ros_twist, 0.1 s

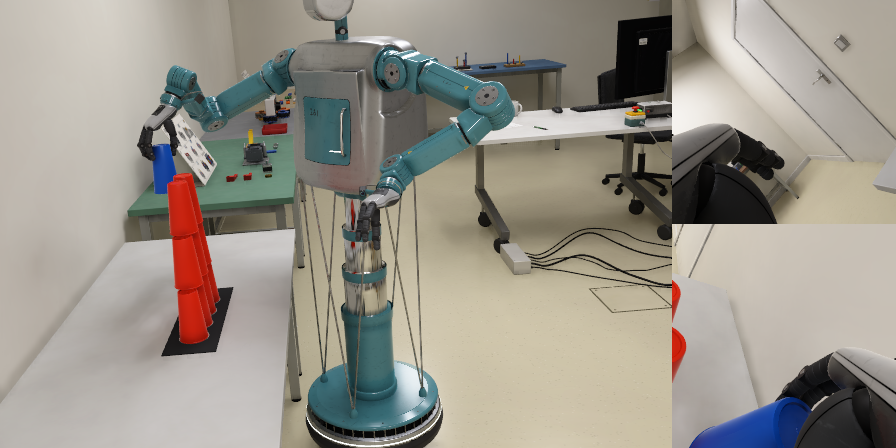R 516 -262 449, 0 0 -100, 100 -2 0, 52, tips 15 13 125, 22 79 125, 4 80 125. L 401 435 293, 45 21 -87, -78 -37 -50, 96, tips 15 12 123, 21 -106 124, 4 -106 125. Base. Camera 1474 1516 826, -64 -71 -30, -72 69 -7

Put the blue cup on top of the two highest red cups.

right_twist: {linear: {x: 0.023, y: 0.101, z: 0.226}, angular: {x: 0.00, y: 0.00, z: 0.15}}
right_gripper: {position: 0.037}
right_thumb: {thumb_x: 0.000, thumb_y: 0.000, thumb_z: 0.000}
right_index: {index_x: 0.000, index_y: 0.000, index_z: 0.000}
right_middle: {middle_x: 0.000, middle_y: 0.000, middle_z: 0.000}
left_twist: {linear: {x: 0.000, y: 0.000, z: 0.000}, angular: {x: 0.00, y: 0.00, z: 0.00}}
left_gripper: {position: 0.096}
left_thumb: {thumb_x: 0.000, thumb_y: 0.000, thumb_z: 0.000}
left_index: {index_x: 0.000, index_y: 0.000, index_z: 0.000}
left_middle: {middle_x: 0.000, middle_y: 0.000, middle_z: 0.000}
cmd_vel: {linear: {x: 0.000, y: 0.000}, angular: {z: 0.00}}
